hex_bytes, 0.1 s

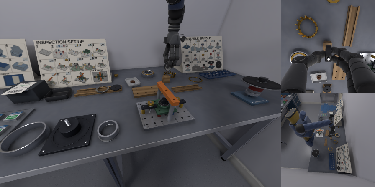R 180 186 609, 0 100 -5, 22 -5 -97, 13, tips 0 -18 176, 15 17 178, -15 18 178. Base. Head -3 34. Camera 316, 0 56 83, 100 0 0

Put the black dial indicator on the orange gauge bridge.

8018097B87FC8127FFFF5800800800800800800800800800800800800800800
